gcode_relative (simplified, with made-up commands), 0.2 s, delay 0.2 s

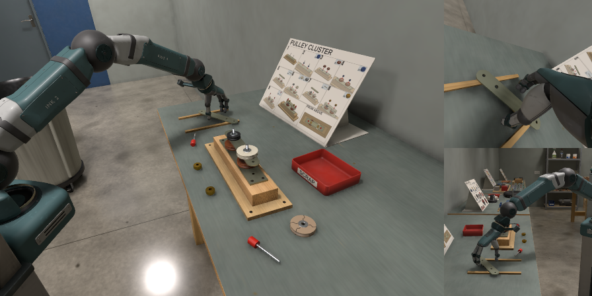R 726 -332 29, 0 0 -100, 89 -46 0, 70, tips 15 4 125, 21 89 125, 5 90 126. Base. Camera -323 -593 505, 84 20 -51, 19 -98 -7

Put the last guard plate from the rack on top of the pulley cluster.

G91 G1 X2.2 Y-1.1 Z-1.6 A0.4 B-0.1 C-0.4 S56.0
M100 (thumb) 0.1 2.7 0.0
M100 (index) 0.0 -5.0 0.0
M100 (middle) 0.0 -5.8 0.4
